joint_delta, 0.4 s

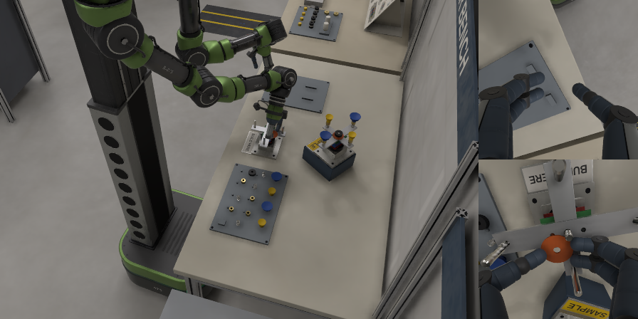R joints -54 32 46 -23 -111 -37, 409 163 95, 0 0 -100, 1 100 0, 27, tips 0 -22 129, 12 22 130, -12 21 131. L joints 46 -9 104 -40 -105 -81, 246 489 120, 0 0 -100, -89 46 0, 36, tips 0 27 145, 12 -26 147, -12 -26 146. Torso joints 841. Base. Camera 709 -1020 1374, -22 61 -76, 94 35 1

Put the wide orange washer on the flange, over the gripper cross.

R501493525497484492485t500503499i500497499m500497499 L500500501500500500499t500500500i500500500m500500500 B500500500
